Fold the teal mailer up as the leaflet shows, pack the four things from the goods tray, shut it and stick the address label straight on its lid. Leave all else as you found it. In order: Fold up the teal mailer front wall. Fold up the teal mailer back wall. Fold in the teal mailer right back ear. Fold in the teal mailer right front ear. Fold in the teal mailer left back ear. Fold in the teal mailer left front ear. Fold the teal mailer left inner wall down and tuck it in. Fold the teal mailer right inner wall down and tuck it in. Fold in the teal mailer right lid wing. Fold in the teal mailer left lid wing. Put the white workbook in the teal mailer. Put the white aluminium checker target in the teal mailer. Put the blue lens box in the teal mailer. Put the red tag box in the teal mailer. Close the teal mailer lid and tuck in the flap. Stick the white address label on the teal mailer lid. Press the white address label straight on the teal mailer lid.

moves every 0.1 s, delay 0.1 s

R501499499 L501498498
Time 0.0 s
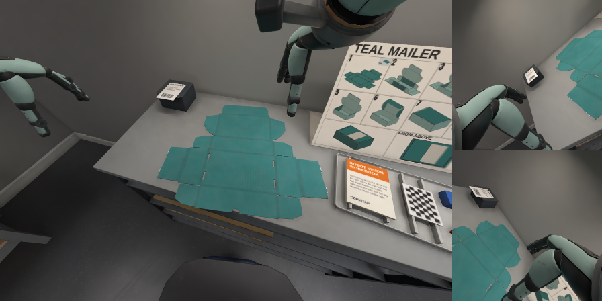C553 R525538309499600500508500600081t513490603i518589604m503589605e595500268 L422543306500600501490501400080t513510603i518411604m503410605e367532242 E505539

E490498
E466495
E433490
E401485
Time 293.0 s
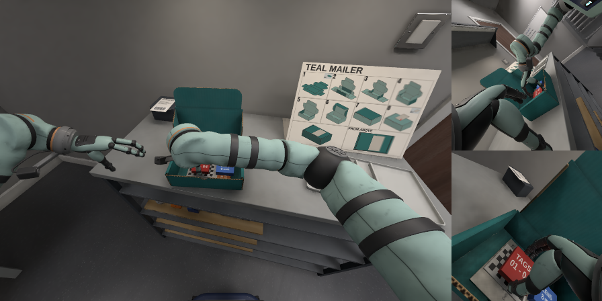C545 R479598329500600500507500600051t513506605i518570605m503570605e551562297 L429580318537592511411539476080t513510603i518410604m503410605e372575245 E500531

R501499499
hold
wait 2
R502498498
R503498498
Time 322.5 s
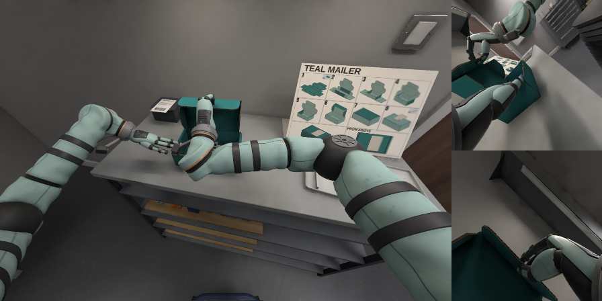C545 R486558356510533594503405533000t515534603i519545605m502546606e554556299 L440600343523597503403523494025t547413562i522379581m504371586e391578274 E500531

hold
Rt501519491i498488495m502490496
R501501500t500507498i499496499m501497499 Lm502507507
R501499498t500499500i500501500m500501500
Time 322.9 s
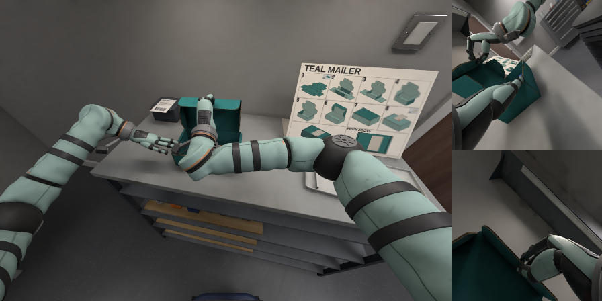C545 R486558356510533594503406533000t515534603i519545605m502546607e554556299 L440600343523597503403523494024t547413562i522379581m504373586e391578274 E500531

R501498498t500499500m499501500
R501498499t500498500i500501500m499502500
R501499500t500498500i500502500m500502500 Lm501507508
Rt499494500i500505499m500507499
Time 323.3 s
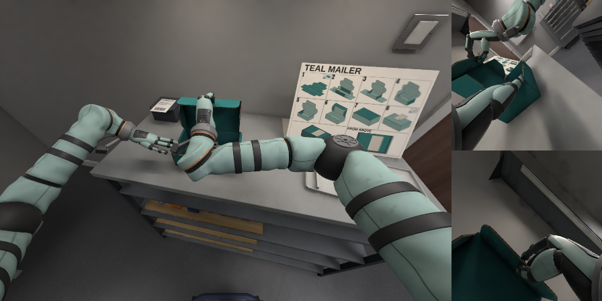C545 R486557355510534594503406533004t515532604i519548606m501549607e554556299 L440600343523597503403523494024t547413562i523379581m504372586e391578274 E500531

Rt499488500i500512499m501513498
Rt498483501i500518499m501517498
Rt499481501i497523499m502518499
Rt499480501i498518500m501516500 Lm500508508
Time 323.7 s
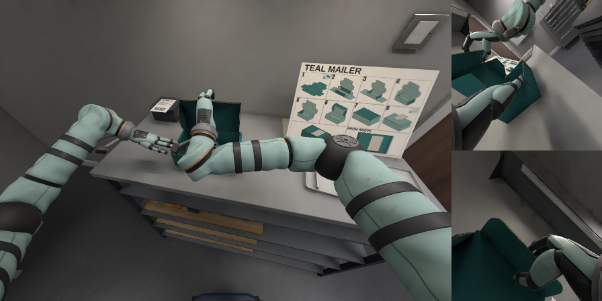C545 R486557355510534594503406534032t513519604i519563605m502564605e554556299 L440600343523597503403524494025t547413562i523380581m504371585e391577274 E500531

Rt500487500i499509500m501510500
Ri500502501m500504500
hold
hold
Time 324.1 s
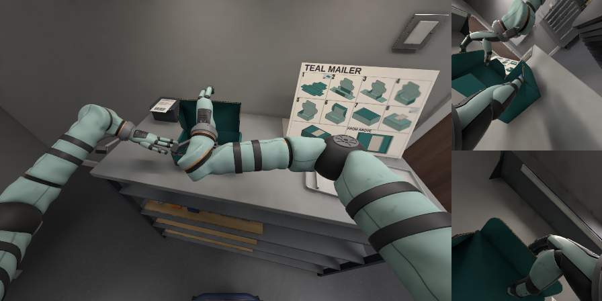C545 R486557355510534593503406534060t513503605i518576605m503576605e554556299 L440600343523597503403523494024t547413562i523380581m504372586e391578274 E500531

R499500500
R498500501
hold
hold
hold
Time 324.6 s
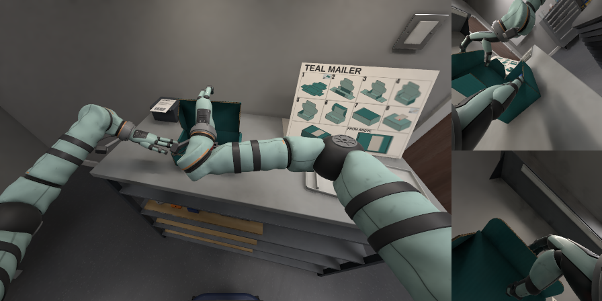C545 R486557355510534593503406534060t513503605i518576606m503576605e554556299 L440600343523597503403524494024t547413562i523380581m504372586e391578274 E500531

R500496499496500500500
R500491499492500501500e501491501 Li499508508m500507507
R500487499489501502500
R499485498486501502500 Lm500506507
